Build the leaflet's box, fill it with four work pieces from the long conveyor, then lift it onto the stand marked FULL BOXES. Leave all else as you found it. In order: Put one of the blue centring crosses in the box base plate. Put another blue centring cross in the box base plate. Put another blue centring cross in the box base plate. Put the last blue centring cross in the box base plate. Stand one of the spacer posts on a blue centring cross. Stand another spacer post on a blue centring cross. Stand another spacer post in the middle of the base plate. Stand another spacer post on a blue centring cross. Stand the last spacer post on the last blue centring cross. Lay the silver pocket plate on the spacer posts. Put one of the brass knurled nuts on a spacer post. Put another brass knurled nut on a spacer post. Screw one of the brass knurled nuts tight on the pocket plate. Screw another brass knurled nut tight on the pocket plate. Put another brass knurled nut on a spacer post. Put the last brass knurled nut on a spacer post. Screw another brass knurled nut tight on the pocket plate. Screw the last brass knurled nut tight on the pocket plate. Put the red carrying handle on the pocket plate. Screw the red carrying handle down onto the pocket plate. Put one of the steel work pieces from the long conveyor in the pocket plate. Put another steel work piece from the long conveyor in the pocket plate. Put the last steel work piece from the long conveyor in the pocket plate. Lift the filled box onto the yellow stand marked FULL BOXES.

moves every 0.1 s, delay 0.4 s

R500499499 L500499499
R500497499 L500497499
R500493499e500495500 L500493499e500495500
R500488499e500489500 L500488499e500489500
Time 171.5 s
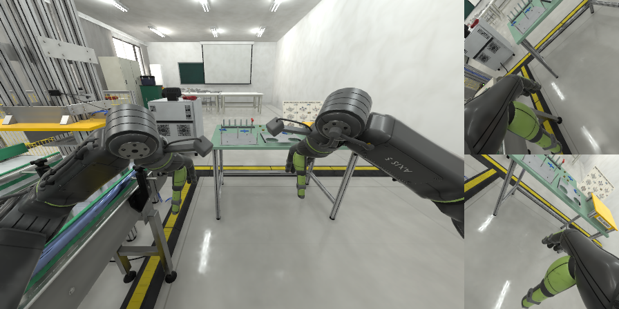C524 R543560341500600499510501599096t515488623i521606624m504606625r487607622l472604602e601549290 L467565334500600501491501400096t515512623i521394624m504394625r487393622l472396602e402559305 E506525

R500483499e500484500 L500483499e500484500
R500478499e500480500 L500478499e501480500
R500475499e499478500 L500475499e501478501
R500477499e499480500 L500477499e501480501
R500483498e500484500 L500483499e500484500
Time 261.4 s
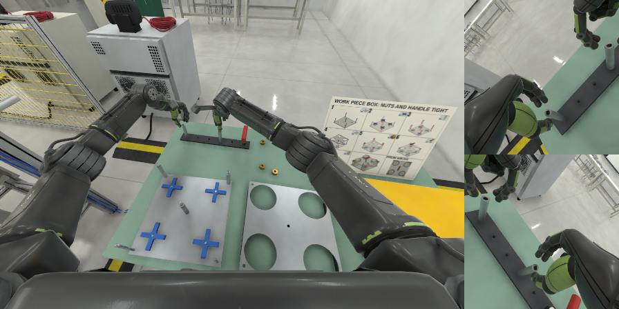C552 R484622388499600500476499597027t515526624i524568625m506569625r490540566l479539560e547576312 L439622396501600499456500410028t514474625i523431626m506432625r490460566l479461559e407576302 E500552

R501498498
Rt500504501i500497501m500495500 Lt501492500i500507500m500505500
L501498499
Rt500505500i500495500m500495500 Li500507500m500506500
Rt500506500i500493500m500495500 Lt500494500i500507500m500506500
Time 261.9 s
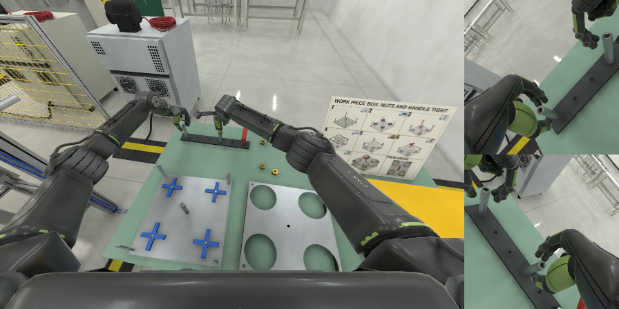C552 R484627388498600500477500597027t515526624i524568625m506569625r490540566l479539560e547576312 L439627395500600500456500410028t514474625i523431626m506432625r490460566l479461559e407578301 E500552

Rt500506500i500494500m500495500 Lm500506500
Rt500505500i500494500m500495500 Lt500498499i500503499m500501499
Rt500503499i500497499m500498499 Lt500494497i500504498m500502498r500500499
Rt500508497i499496498m500496498r500500499l500501499 Lt501489496i499505498m500504498r500500497l501499498
Rt501513495i499494497m500495497r500500497l501500497 Lt501488496i499505498m500505498
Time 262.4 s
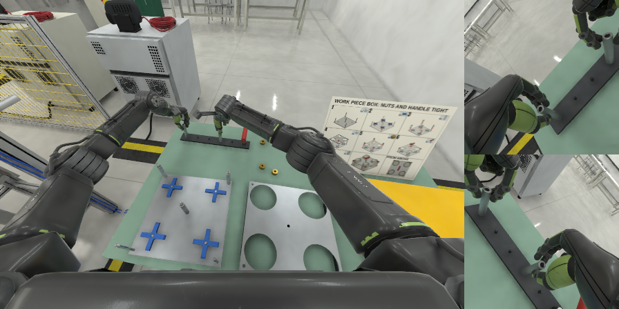C552 R484627388498600500477500597014t515532625i524561626m506561626r490540566l479539560e547576312 L439627395500600500456500410011t515466625i523441626m506440626r490460566l479461559e407578301 E500552

R501494499t501513495i499494498m500494497l501500497 L501494499t501487496i499506498m500506498r500500497l501499497
R501489498t501513496r500500497l501501497 L501489498i499507498r500500497
R502483498i498494498r500500497l501500497 L501482498l500500498
R502478499t501512496l500500498 L501477499i498507497m499506497r500500497l500500498
R501472499r500500497l500500498 L501471499
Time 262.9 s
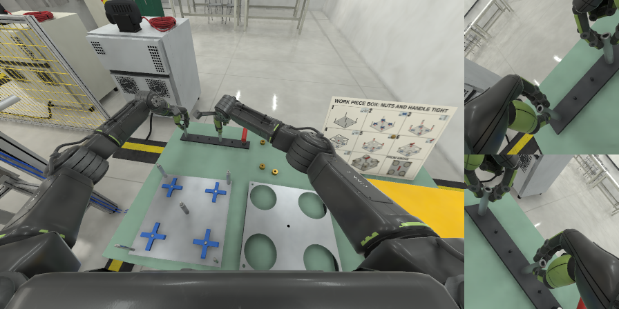C552 R484627388498600500477500597007t515536624i524558625m506559625r490540564l479539558e547576312 L439627395500600500456500410007t515464624i524443625m506440625r490460563l479460557e407578301 E500552

R501468499 L501468499r500499497l500499498
R501461499i499493498r500501497l500501498 L500461499e498480505
R501458499 L501458498t502487496r500499498l500499498
R501460498 L501460498
R501470498r499501499l500501499 L502469498499501500500
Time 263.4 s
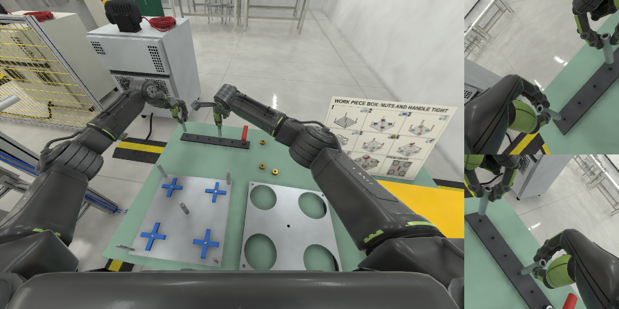C552 R484616388498600500477500597007t515536624i523558625m507559625r490540559l479540554e549572313 L439616395500600500456500410007t515463624i524443625m506441625r490460559l479460554e406575302 E500552

R501483499 L502482499i499507498r500499499l500499499
R501494499 L501494499500500500500
Rr500501499l500501499
Lt501488496r499499499
hold
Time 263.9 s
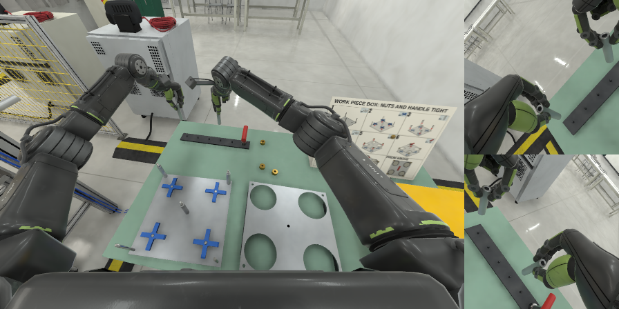C552 R484598388498600500477500597007t515536624i524557625m507559625r490541557l478541552e549563315 L439597395500600500455500411007t516463624i524443625m506441625r490459557l478459552e405566304 E500552

hold
hold
R502498498 L501498498
hold
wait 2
B497499498
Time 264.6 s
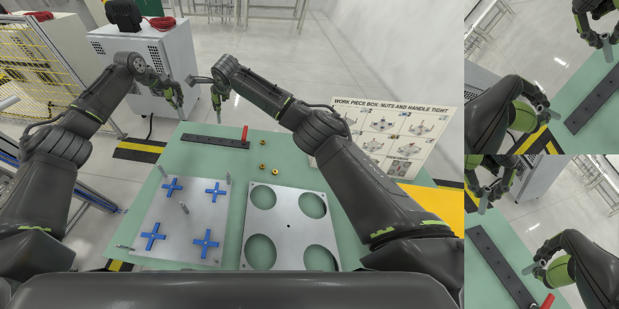C552 R484597388498600500477500597007t515536624i524557625m507559625r490542556l478542551e549563315 L439597395500600500455500411007t516463624i524443625m506441625r490457556l478458551e405565304 E500552

B487497493
Lt500489496m500505498 B473494486
R503496494501500500500 L503495494 B459491478
B449489473
B444489470
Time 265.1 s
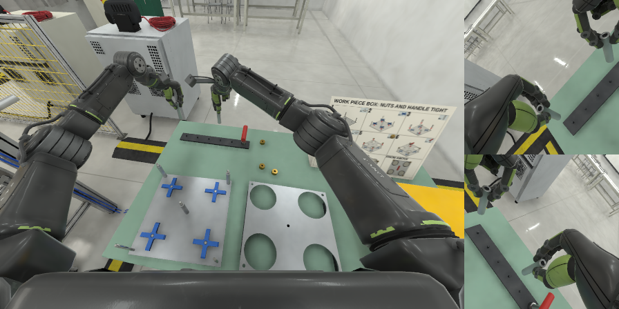C552 R484597388498600499477500597007t515536624i524557625m507559625r490542556l478542551e549563315 L439598395500600500455500411007t516463624i524443625m506441625r490457556l478458551e405565303 E500552

B442488469
B444489470
B451490474
B462492479
B473494486
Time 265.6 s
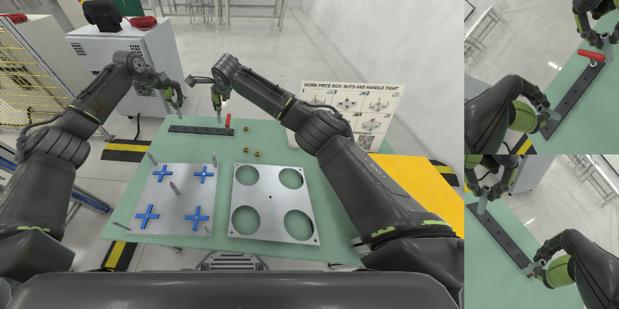C552 R484597388498600500477499597007t515536624i524557625m507559625r490542556l478542551e549563316 L439596395500600500455500411007t515463624i524443625m506441625r490457556l478458551e404565304 E500552

B487497493
hold
hold
hold
hold
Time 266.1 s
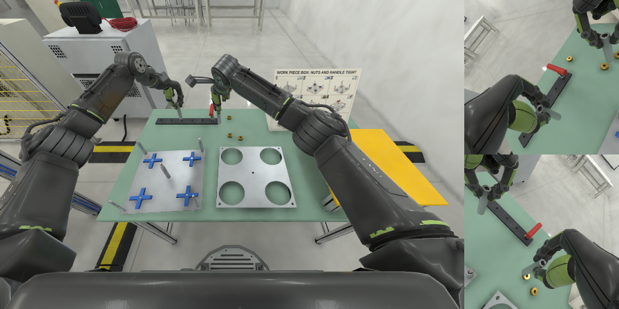C551 R484597389498600500477499597007t515536624i524557625m507559625r490542556l478542551e548563318 L439597396500600500455500411007t515463624i524443625m506441625r490457556l478458551e404565306 E500552

hold
hold
Lt502488496
hold
hold
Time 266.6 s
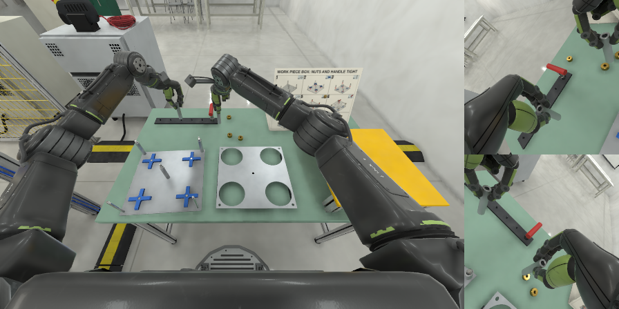C552 R484597388498600500477500597007t515536624i524557625m507559625r490542556l478542551e549563314 L439597395500600500455500411007t515463624i524443625m506441625r490457556l478458551e405565303 E500552

R499499487500498500500 L495498485500501500500
R497498474501496500500 L489498469
R495498464501494501500 L483498457501502500500
R493498458500493501500 L481498452
R493499457500493500500 L480499450500502499500
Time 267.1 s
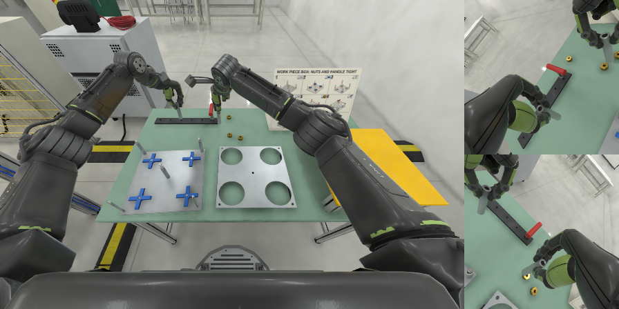C552 R484597387498600500476500597007t515536624i524557625m507559625r490542556l478542551e549563315 L439597394500600500455500411007t516463624i524443625m506441625r490457556l478458551e405565303 E500552

R493499457500492500500e513506498 L480499451499503499500
R493499457500492501500 L480499451499503499500
R493499456500492501500 L480499450499503499500e469490454
R493499455500492501500 L480499449500503499500
R492499456500492500500 L480499450
